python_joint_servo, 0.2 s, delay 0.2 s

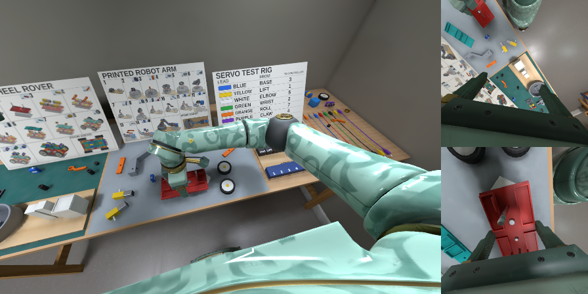R joints 73 3 -89 91 -148 109 143, 386 56 43, 0 0 -100, -100 0 0, 83. L joints 136 69 -100 109 -123 143 -153, 382 360 372, 0 0 -100, -64 76 0, 110. Torso joints 355. Base. Camera 133 -18 535, 60 -15 -78, -24 -97 0
right.servo_j([1.283, 0.061, -1.562, 1.595, -2.581, 1.903, 2.497])
right.gripper.move(0.083)
left.servo_j([2.368, 1.201, -1.747, 1.903, -2.152, 2.493, -2.667])
left.gripper.move(0.110)
torso.move(0.355)
base.move(0.000, 0.000, 0.000)

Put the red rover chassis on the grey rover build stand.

right.servo_j([1.284, 0.057, -1.567, 1.587, -2.579, 1.906, 2.494])
right.gripper.move(0.097)
